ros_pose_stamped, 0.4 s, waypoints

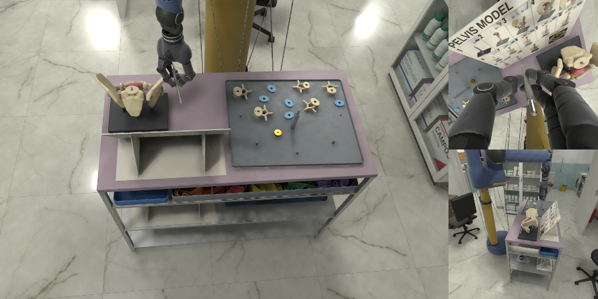R 341 -734 1202, 6 1 -100, -93 -37 -6, 0, tips 0 -9 176, 15 13 178, -15 3 175. Base. Camera 1012 -1221 2159, -34 38 -86, 67 74 6
pose: {position: {x: 0.3411, y: -0.7342, z: 1.2020}, orientation: {x: -0.829, y: 0.559, z: -0.022, w: 0.019}}
gripper: {position: 0.0000}
thumb: {thumb_x: 0.0000, thumb_y: -0.0088, thumb_z: 0.1761}
index: {index_x: 0.0152, index_y: 0.0132, index_z: 0.1781}
middle: {middle_x: -0.0152, middle_y: 0.0030, middle_z: 0.1755}
base: {forward: 0.0000, left: 0.0000, turn_left: 0.000}

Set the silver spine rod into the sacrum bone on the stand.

pose: {position: {x: 0.2116, y: -0.8028, z: 1.2357}, orientation: {x: -0.836, y: 0.548, z: -0.001, w: -0.013}}
thumb: {thumb_x: 0.0000, thumb_y: 0.0016, thumb_z: 0.1716}
index: {index_x: 0.0152, index_y: -0.0025, index_z: 0.1712}
middle: {middle_x: -0.0152, middle_y: -0.0014, middle_z: 0.1736}
